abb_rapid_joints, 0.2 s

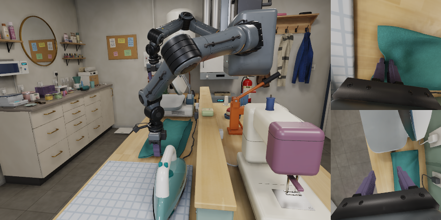R joints 124 22 -129 99 -76 22 67, 506 -222 304, 0 -26 -97, -100 0 0, 60. L joints 80 51 -116 104 -50 -8 -41, 410 249 22, 1 -16 -99, 0 -99 16, 13. Torso joints 630. Base. Camera 210 1111 452, 17 -95 -25, -99 -17 -3
T_ROB_R: MoveAbsJ [124.4,21.8,-128.8,98.8,-76.4,22.4,66.6], vmax, fine, tool0;
T_ROB_R: g_MoveTo 60.4;
T_ROB_L: MoveAbsJ [79.7,50.9,-116.4,104.0,-50.2,-8.5,-40.7], vmax, fine, tool0;
T_ROB_L: g_MoveTo 13.4;
Set_torso [629.9];
Set_base [0.0,0.0,0.0];

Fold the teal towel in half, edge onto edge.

T_ROB_R: MoveAbsJ [124.5,21.9,-128.8,98.9,-76.4,22.4,66.6], vmax, fine, tool0;
T_ROB_L: MoveAbsJ [79.5,50.7,-116.5,104.1,-50.2,-8.6,-40.5], vmax, fine, tool0;
T_ROB_L: g_MoveTo 0.0;
Set_base [0.0,0.2,0.0];
